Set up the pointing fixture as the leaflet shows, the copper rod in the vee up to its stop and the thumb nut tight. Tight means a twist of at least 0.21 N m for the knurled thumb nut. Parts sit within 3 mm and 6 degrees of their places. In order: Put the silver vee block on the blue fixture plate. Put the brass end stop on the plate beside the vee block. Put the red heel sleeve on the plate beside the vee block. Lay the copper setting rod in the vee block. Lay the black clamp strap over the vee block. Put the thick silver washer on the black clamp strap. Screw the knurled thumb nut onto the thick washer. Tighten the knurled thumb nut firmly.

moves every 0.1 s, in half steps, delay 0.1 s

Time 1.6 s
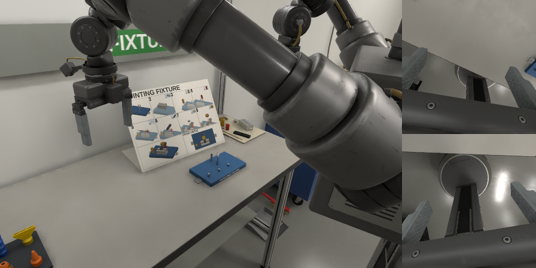C527 R555561423500600500550500586110e586470478 L448569381500600500550500586110e479487329

B521501544
B516501533
L506496502 B510501522
L506496504 B504501510
R506500502 L506496506
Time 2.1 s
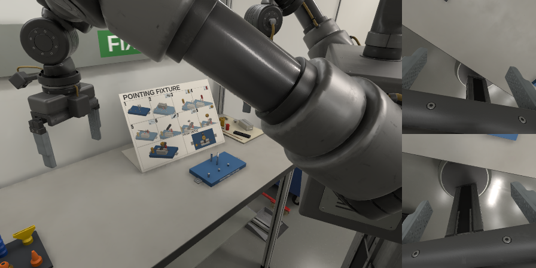C527 R539561420500600500539500592110e559470478 L439569364500600500538500592110e476487314

L504498504
R502500502
hold
hold
hold
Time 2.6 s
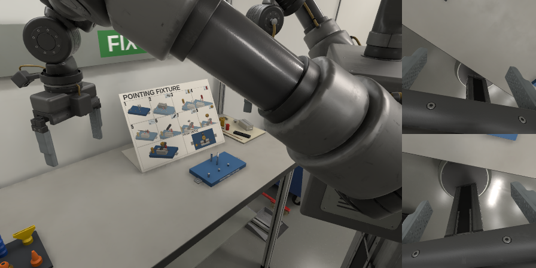C527 R540561420500600500539500592110e559470478 L439569364500600500539500592110e476488315

L502498500
hold
hold
R499506524500514500484 B500500500
R497514554500532500500
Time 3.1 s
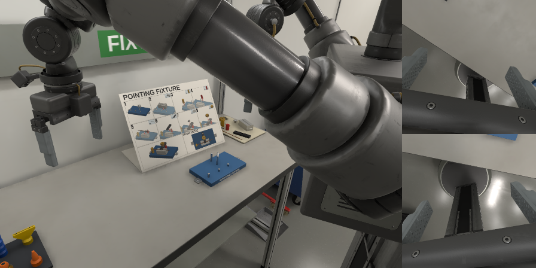C527 R540561421500600500539500592110e559470478 L439569364500600500538500592110e476488315

R496522584500548500500
R498526606500558500500e546536577
R501530614500564500500e556542581
R503532614500566500500e560548579
R505534612502564500500e558554573
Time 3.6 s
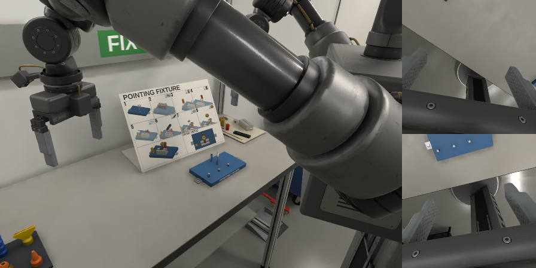C527 R539568446500600499579500562094e569478496 L439569365500600500538500592110e476487314

R507536610502562500500e561550563
R511540612502562500500e569540552
R515542610502558500500e567540546
R518544608502556502500e567552546
R518544606502556502500e563560543
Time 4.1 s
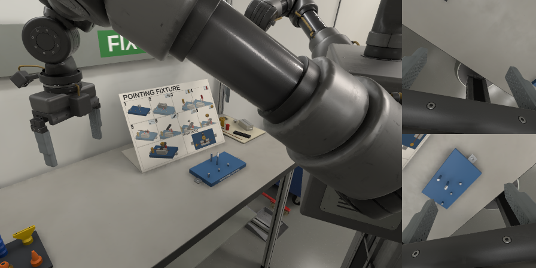C527 R542578475500600499599500510094e586492512 L439569364500600500538500592110e476487314

R522548608502556500500e563562539
R524550605502554500500
R528552603502550500500
R530552601502550500500
R532552599502548500500
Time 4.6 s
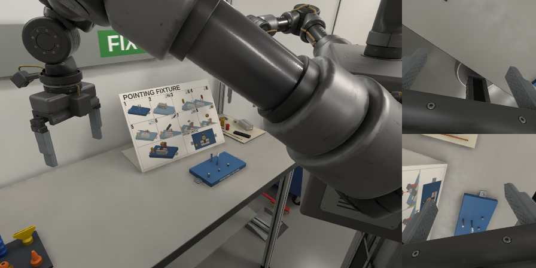C527 R549592503500600499592499462094e603509522 L439569364500600500538500592110e476487314

R534556597502548500500
R534556599502548500500
R534554597502546500500
R534554599504546500500
R534556597504546500500
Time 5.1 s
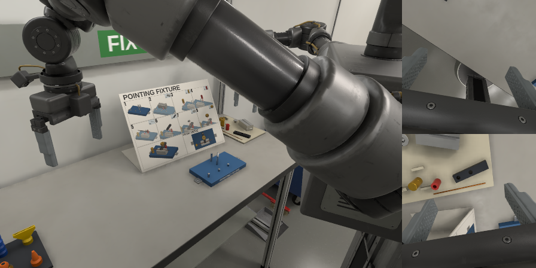C527 R558607529500600499567499426094e616523525 L439569364500600500538500592110e476487314

R530556589502542500500
R526556575502536502500
R515548552502524502500e498524502
R505536526502510500500e494520502
R500518508
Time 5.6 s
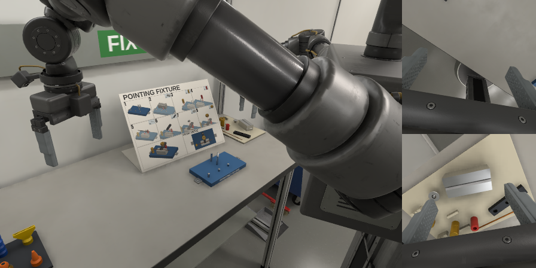C527 R566621547500600499541499409094e618531526 L439569365500600500538500592110e476488314

R498504502
R498498500502500502500
hold
hold
R500518498500502500500
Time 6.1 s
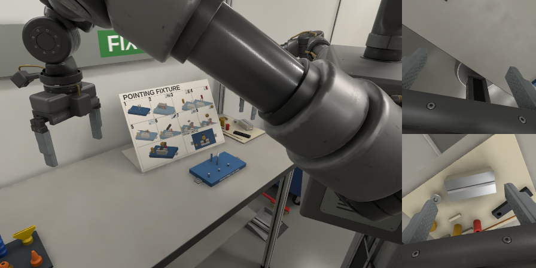C527 R565623548500600500540500409094e618532526 L439569364500600500538500592110e476488315

R500536496
R500544496e492520502 Le498500500
R500542498e492522502
R502536498e496520502
R500528500
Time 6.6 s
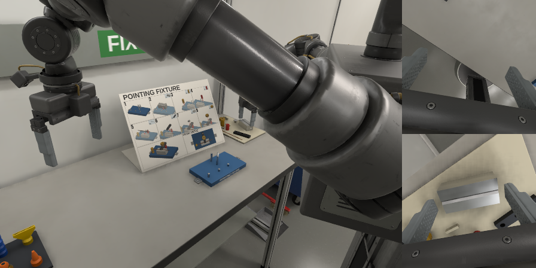C527 R565632547500600500540500408094e616536526 L439569364500600500538500592110e476488314

R500516500
hold
hold
hold
R500498500500500500460
R500500500500500500460
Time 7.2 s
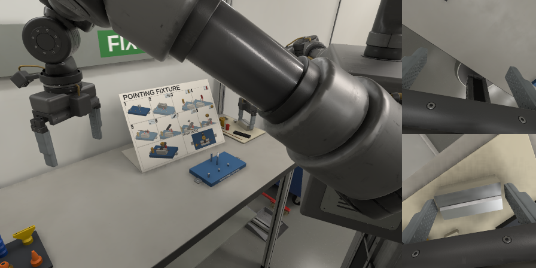C527 R565635547500600500540500408094e615538527 L439569364500600500538500592110e476488314

R500500498500500500460
R500500498500500500460
R500500500500500500490
R500500500500500500490
R500484500500500500490
R500458500
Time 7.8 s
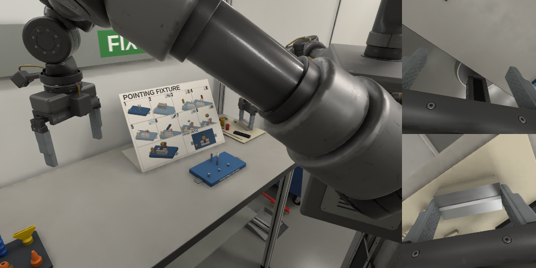C527 R565635547500600500540500408080e615538527 L439569364500600500538500592110e476488314

R489438476502508500500
R474436435502522500500
R464448405500534500500
R457462389498540500500
R455472385500540500500
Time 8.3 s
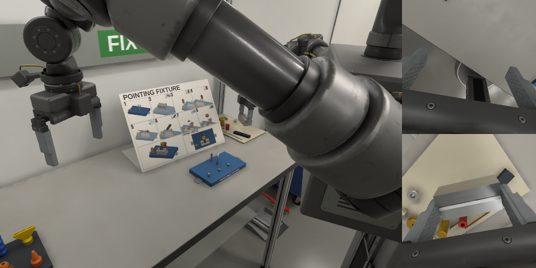C527 R560622533500600500522500402080e617535526 L439568364500600500538500592110e476488315

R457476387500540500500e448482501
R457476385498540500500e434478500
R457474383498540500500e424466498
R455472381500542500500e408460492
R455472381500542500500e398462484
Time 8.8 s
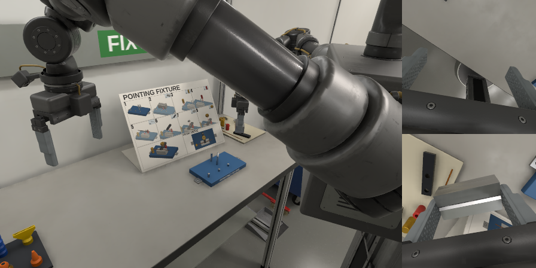C527 R548617503500600500485500401080e603530527 L439569365500600500538500592110e476488315

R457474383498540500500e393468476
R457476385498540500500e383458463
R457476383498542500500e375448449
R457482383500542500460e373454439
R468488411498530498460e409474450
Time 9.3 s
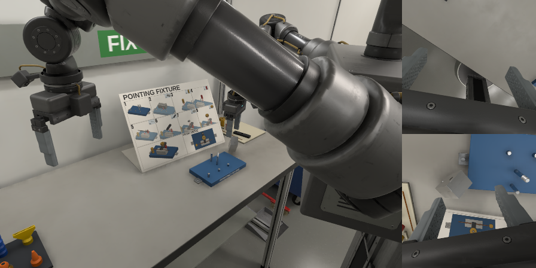C527 R537611473500600501448500414070e573518519 L439568364500600500538500592110e476488315

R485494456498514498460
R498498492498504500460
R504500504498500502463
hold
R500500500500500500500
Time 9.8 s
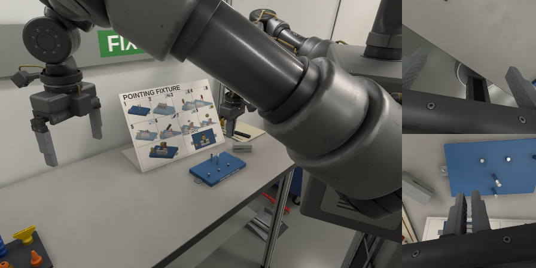C527 R534609464500600500440500420001e561515512 L439569365500600500538500592110e476488314

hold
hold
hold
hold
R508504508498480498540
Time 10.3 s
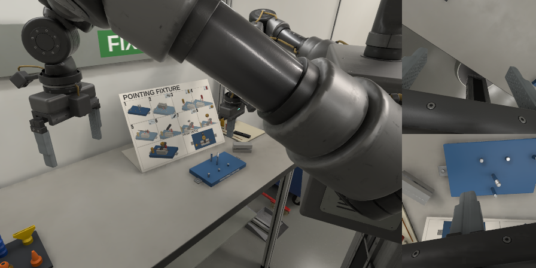C527 R533609464500600500440500420000e561515512 L439569364500600500538500592110e476488314

R514508516498456494540
R521512524496434492540
R527514529496418490540
R531516535498412488540e514508510
R531516537500408488540e506502504
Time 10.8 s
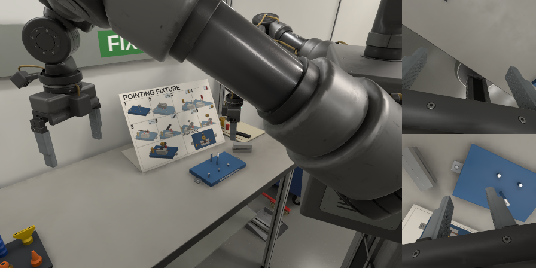C527 R539612470507600499489500401053e565518515 L439569364500600500538500592110e476488314

R529514537502408490535e502502500
R529514535506408490500
R529514537508406490500e488492490
R525516539508408490500e488486490
R525514541510408492500e496498498
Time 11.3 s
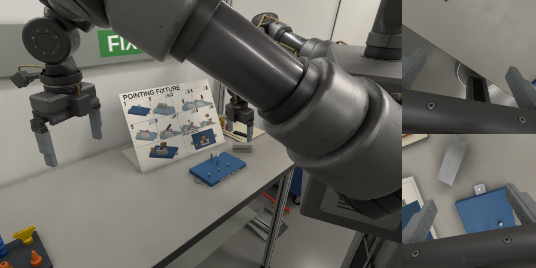C527 R546617480513598513568500427096e565518515 L439569364500600500538500592110e476488314

R525516539510410494500e502512502
R523520535512416496500
R519526532510424498500
R511530522508448500500
R506530512504472500500
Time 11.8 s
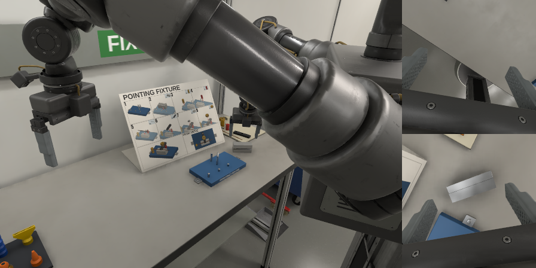C527 R552622489502596528600500494096e567522517 L439569364500600500538500592110e476488314

R502520504502488500500
hold
hold
R502498500
R502502500
